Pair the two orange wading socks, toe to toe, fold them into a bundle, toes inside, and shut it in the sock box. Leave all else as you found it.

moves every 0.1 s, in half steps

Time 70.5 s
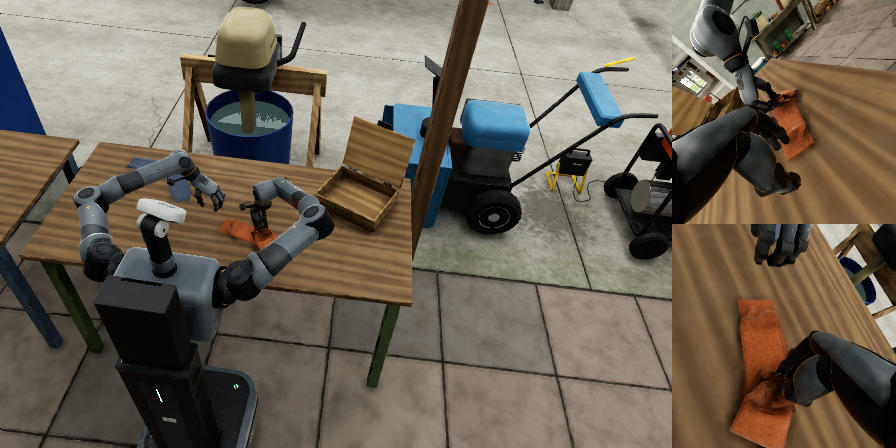C546 R453867586515593466463537585000t516541622i524557625m506557625r487550621e509782519 L401856605502600499404503528046t517484624i526422625m506422625r485422621e316808552

R495516505496496496500
R496514504494498499500
R498512502494498499500e495516511
R500510500e499518506
Re500510502
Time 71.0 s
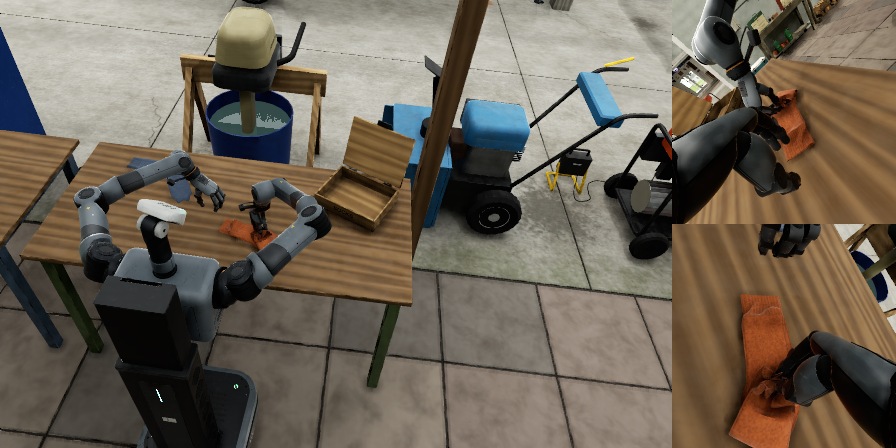C546 R452871587517591462462542582000t516541622i524557625m506557625r487550621e507786522 L401856605503600499404503528046t517484624i526422625m506422625r485422621e316809552

hold
R500500500
hold
R498500502502502500500t506532483i498478490m500489495r500501500
R495498505504502502500t504517493i499489495m500495497r499506500
R491496507506502503500t502499499i500500498m500501499r499508500
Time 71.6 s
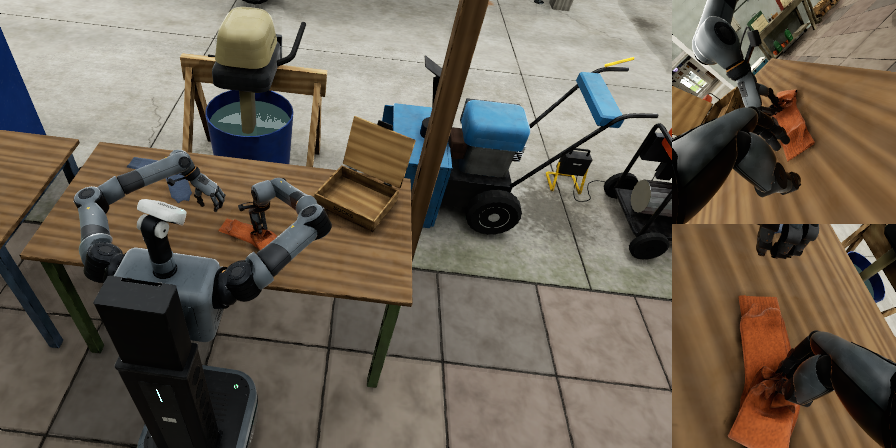C546 R452870588516592463462540584000t516540623i524557625m506557625r487551621e507786522 L401856605503600499404503528046t517484624i526422625m506422625r485422621e316809552

R491496507509502505500t501488501i501509500m500508500r499511500
R493496507511502505500t501492501i500504500m500503500r499507500
R493496507508502503500t501488501i501508500m500507500r499509500
R491494509508504503500t500495501i500503500m500503500r500505500
R491496509508504503500t500491500i501508500m500509500r499509500
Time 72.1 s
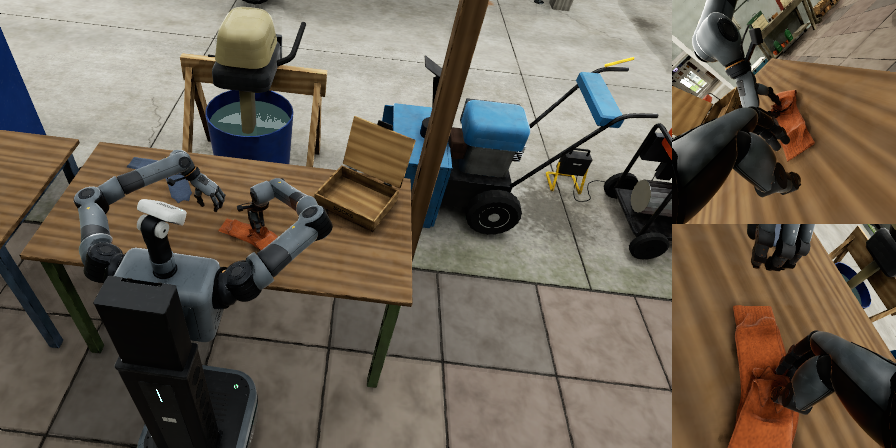C546 R449869590512595471463531587020t517528624i525565624m506565624r486565621e507785521 L401856605503600499404503528046t517484624i526422625m506422625r485422621e316809552

R491496509509502505500t500497500i500503500m500504500r500504500
R491498509509502505500t500493500i501507500m500507500r499508500
R495492505508504503500t500498500i500503500m500502500r500503500
R498482500506506501500t500493500i501507500m500507500r499507500
R502472498502508500500t500497500i500503500m500503500r500503500
